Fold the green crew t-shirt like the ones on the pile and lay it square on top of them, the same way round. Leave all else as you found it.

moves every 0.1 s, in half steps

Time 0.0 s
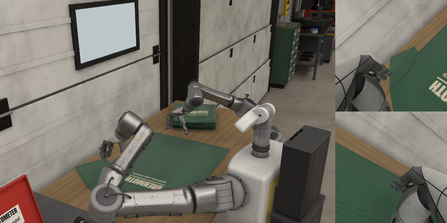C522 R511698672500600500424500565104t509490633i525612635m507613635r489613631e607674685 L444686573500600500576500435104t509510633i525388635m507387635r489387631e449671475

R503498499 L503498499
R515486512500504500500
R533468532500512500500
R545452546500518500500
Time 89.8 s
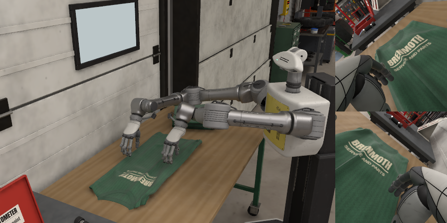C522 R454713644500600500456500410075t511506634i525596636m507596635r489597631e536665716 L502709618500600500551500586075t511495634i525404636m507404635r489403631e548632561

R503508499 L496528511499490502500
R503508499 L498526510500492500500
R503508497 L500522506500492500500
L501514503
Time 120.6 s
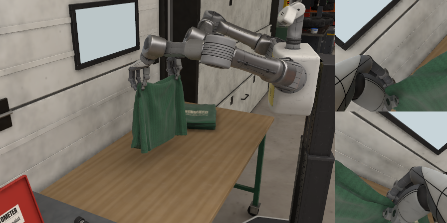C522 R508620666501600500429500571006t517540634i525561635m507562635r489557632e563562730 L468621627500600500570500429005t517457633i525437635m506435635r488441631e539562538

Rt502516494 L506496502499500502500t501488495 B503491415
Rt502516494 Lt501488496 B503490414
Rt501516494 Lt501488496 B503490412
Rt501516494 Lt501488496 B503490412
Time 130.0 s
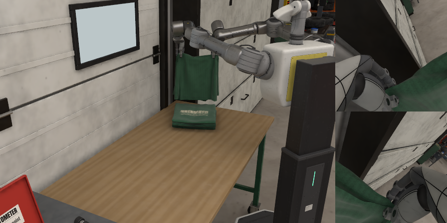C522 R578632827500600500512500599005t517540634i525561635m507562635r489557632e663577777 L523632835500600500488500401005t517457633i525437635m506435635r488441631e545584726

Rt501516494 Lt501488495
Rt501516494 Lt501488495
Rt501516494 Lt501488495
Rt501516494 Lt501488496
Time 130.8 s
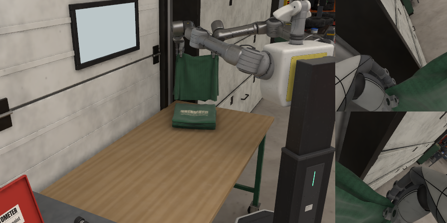C522 R578632827500600500512500599005t517540634i525561635m507562635r489557632e663577777 L523632835500600500488500401005t517457633i525437635m506435635r488441631e545584726

Rt501516494 Lt501488495
Rt501516494 Lt501488495
Rt501516494 Lt501488496
Rt501516494 Lt501488496
Rt501516494 Lt501488496
Rt501516494 Lt501488495
Rt501516494 Lt501488495
Rt501516494 Lt501488495
Rt501516494 Lt501488496
Rt501516494 Lt501488496
R505504498t501516494 L505502491t501488496
R503512497t501516494 L507512492t501488496
R503520497t501516494 L508520490t501488495
R503524497t501516494 L506522489t501488495
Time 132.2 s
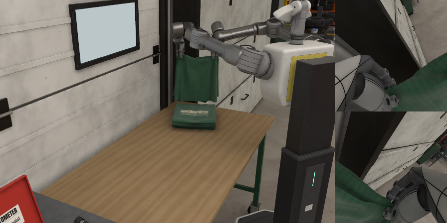C522 R578635827500600500512500599005t517540634i525561635m507562635r489557632e662578777 L523635835500600500488499401005t517457633i525437635m506435635r488441631e544586726

R501524496t501516494 L504522489t501488495
R501522496t501516494 L506520489t501488496
R502518494t501516494 L505518487t501488496
R501516492t501516494 L503516486t501488496
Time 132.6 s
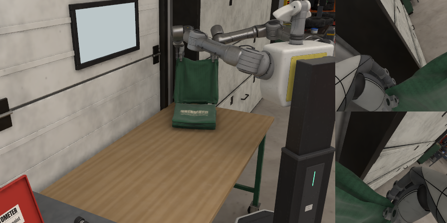C522 R578640826500600500512500599005t517540634i525561635m507562635r489557632e662581778 L523640834500600500488500401005t517457633i525437635m506435635r488441631e541588724

R500514487t501516494 L504512484t501488496e497504497
R500512483t501516494 L503510480t501488495
R502508477t501516494 L500504472t501488495
R500506472t501516494 L500504466t501488495
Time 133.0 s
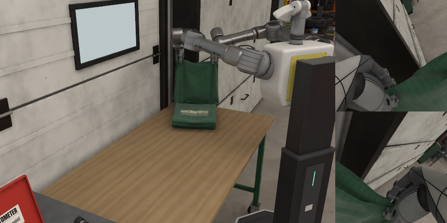C522 R577643824500600500512500599005t517540634i525561635m507562635r489557632e662583778 L522643831499600500488500401005t517457633i525437635m506435635r488441631e536587720

R498506465t501516494e491502497 L499504461t501488496
R498508461t501516494e489502496 L500506460t501488496
R499506461t501516494e491502497 L501508458t501488496
R501508462t501516494 L500508460t501488495
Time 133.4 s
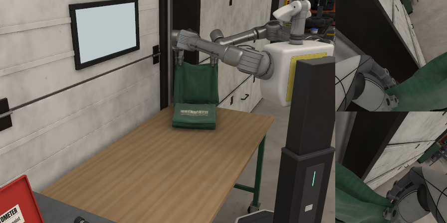C522 R576645816500600500512500599005t517540634i525561635m507562635r489557632e662582778 L521645824499600500488500401005t517457633i525437635m506435635r488441631e527584711

R501510464t501516494 L501508462t501488495
R501514464t501516494 L501510464t501488495
R500514466t501516494 L500514466501500498500t501488496
R499514468t501516494 L499516468t501488496
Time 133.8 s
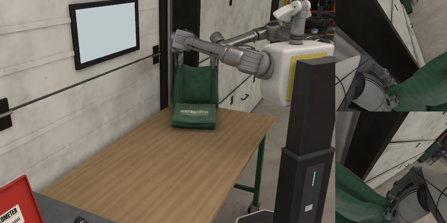C522 R575647810500600500512500599005t517540634i525561635m507562635r489557632e662583778 L520647818499600500488500401005t517457633i525437635m506435635r488441631e521583704

R498514465500500500500t501516494 L500518466t501488496
R500516466502500501500t501516494 L501518464502500501500t501488496
R500518466t501516494 L499518463t501488495e485500477
R500520466503500499500t501516494 L500518466503500499500t501488495
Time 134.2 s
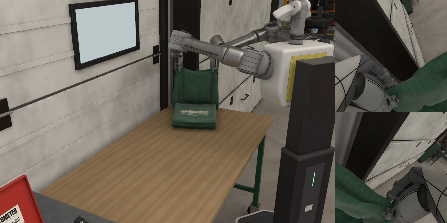C522 R574651803500600501512499599005t517540634i525561635m507562635r489557632e660585777 L519652811500600501488501401005t517457633i525437635m506435635r488441631e516583697

R500520466t501516494e481512493 L497518467t501488495
R499522468t501516494e481512493 L496520464t501488496
R499522470502500501500t501516494e481514493 L498522465503500499500t501488496
R499524468t501516494e481518493 L502524467t501488496
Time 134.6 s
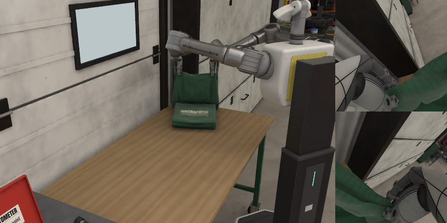C522 R573656797500600502512498599005t517540634i525561635m507562635r489557632e658587776 L518656804500600502488502401005t517457633i525437635m506435635r488441631e512583691

R499522468503500499500t501516494 L504522467t501488496
R500522466503500499500t501516494 L502520467502500501500t501488495
R501522468t501516494 L500522466t501488495
R499524468502500501500t501516494 L500526466503500499500t501488495
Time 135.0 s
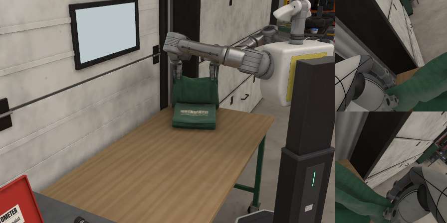C522 R573661790501600504512496599005t517540634i525561635m507562635r489557632e655590775 L517662797500600504488504401005t517457633i525437635m506435635r488441631e509584685

R499526468504500501500t501516494 L502526467503502499500t501488496
R499524470504500500500t501516494 L499526468504502500500t501488496
R500524470t501516494 L501524468t501488496
R501526468502500501500t501516494 L501524468503500499500t501488496
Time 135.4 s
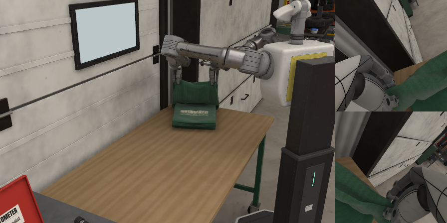C522 R572667784501600507512493599005t517540634i525561635m507562635r489557632e652593774 L516667791501600507487507401005t517457633i525437635m506435635r488441631e506587679

R501526468504500501500t501516494 L503524469503500499500t501488496
R501526468504500500500t501516494e479516488 L499522470504500500500t501488495
R499526468t501516494e476514485 L499524468504500500500t501488495
R497524467503502499500t501516494 L498524465t501488495
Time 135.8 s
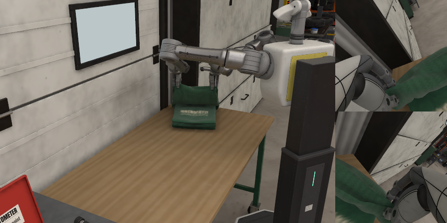C522 R571672778501600509512491599005t517540634i525561635m507562635r489557632e649596772 L516672786501600509487509401005t517457633i525437635m506435635r488441631e504591673

R499524468504500500500t501516494 L500524466503500499500t501488496
R500524470504500500500t501516494 L501524468504500500500t501488496
R500522472t501516494 L501526468504500500500t501488496
R497520473504500500500t501516494 L501526468504500500500t501488496
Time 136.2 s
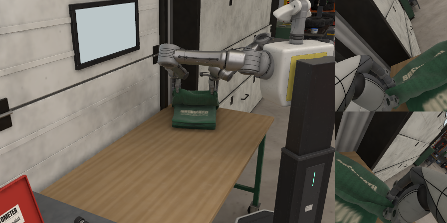C522 R570678772502599512512488599005t517540634i525561635m507562635r489557632e645600769 L515678778501599512488512401005t517457633i525437635m506435635r488441631e502596667

R498522471504500500500t501516494 L501526468504500500500t501488496
R499526470504500500500t501516494 L501526468504500500500t501488495
R499526468504500500500t501516494 L502524471504500500500t501488495
R500522470504500501500t501516494 L502522473504500500500t501488495m500506498
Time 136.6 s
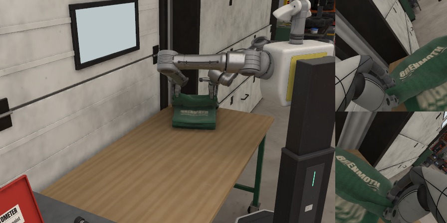C522 R569684766502599515512485598005t517540634i525561635m507562635r489557632e641605765 L514684773502599515488515402005t517457633i525437635m506435635r488441631e500602660

R500520472504500501500t501516494 L500522472504500500500t501488496
R501520475504500500500t501516494e478514479 L500522472504500500500t501488496
R502520473506500500500t501516494 L502520473504500500500t501488496
R502518473506500500500t501516494 L502518473505502498500t501488496i498509497
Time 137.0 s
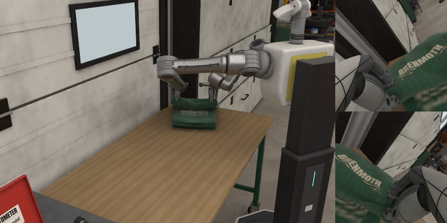C522 R568688761502598518512482598005t517540634i525561635m507562635r489557632e638608762 L514688767502598518488518402005t517457633i525437635m506435635r488441631e500608654

R502520473504500500500t501516494 L501518475505500498500t501488496r500501500
R501518475504500500500t501516494 L501518475506500500500t501488496
R501516475504500500500t501516494 L503518475t501487496i499510497
R501514475504500500500t501516494e487528482 L501516475504500500500t501487496
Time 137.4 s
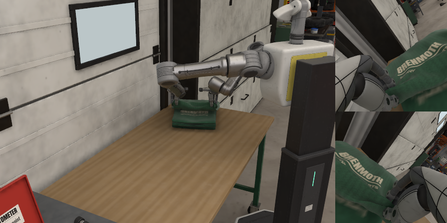C522 R568692756502598521512479597005t517540634i525561635m507562635r489557632e634612758 L513692763502598521488521403005t517457633i524437635m506435636r488442631e500613647

R501516475504500500500t501516494e488538481 L501514475504500500500t501487495
R500516477504500500500t501516494e492538482 L501516475504500500500t501487495i499511496m500507497r500501500
R499514478504500500500t501516494e491534479 L500514477506500500500t501487495
R502514477504500500500t501516494e492536480 L500516477t501487495
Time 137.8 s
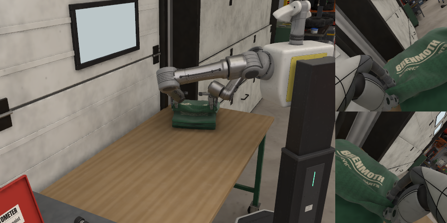C522 R568696751503597525511475596005t517541634i525561635m507562635r489557632e633619755 L513696758503597525488525404004t517457633i525437636m506435636r488443631e500619641

R501512479504500501500t501516494e496534483 L499512478504500500500t501487495
R501510479504500501500t501516494e496530483 L499510478504500500500t501487495
R501510481504500500500t501516494e492526480 L501510479504500500500t501487495
R501510481504500500500t501516494 L501510481504500500500t501487495
